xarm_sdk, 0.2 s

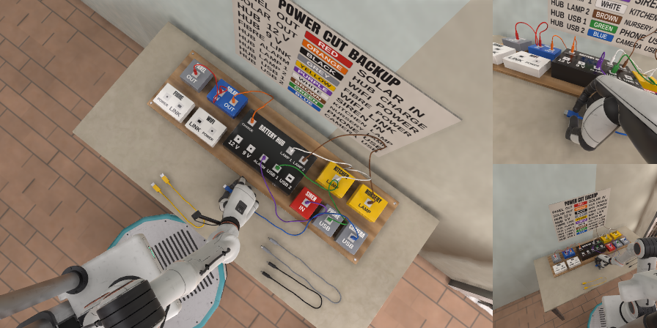R 523 161 -1, -7 37 -93, 95 31 6, 2, tips 25 49 154, 26 81 156, 9 64 89, -14 61 79, -31 59 72. Base. Camera 529 49 1277, 7 13 -99, 86 -51 0
arm.set_servo_cartesian([523.0, 161.2, -1.2, 176.4, -22.0, 109.5])
arm.set_gripper_position(14)
arm.move_thumb(24.7, 49.1, 154.2)
arm.move_index(25.9, 80.9, 156.5)
arm.move_middle(9.3, 64.4, 89.2)
arm.move_ring(-14.0, 61.1, 79.4)
arm.move_little(-31.4, 59.3, 72.2)
base.move(0.0, 0.0, 0.0)

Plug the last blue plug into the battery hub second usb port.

arm.set_servo_cartesian([523.4, 161.5, 3.0, 176.4, -22.0, 109.5])
arm.set_gripper_position(0)
arm.move_thumb(25.7, 56.1, 151.2)
arm.move_index(26.9, 75.1, 153.7)
arm.move_middle(9.3, 63.5, 89.7)
arm.move_ring(-14.3, 60.5, 79.7)
arm.move_little(-31.0, 59.3, 72.2)
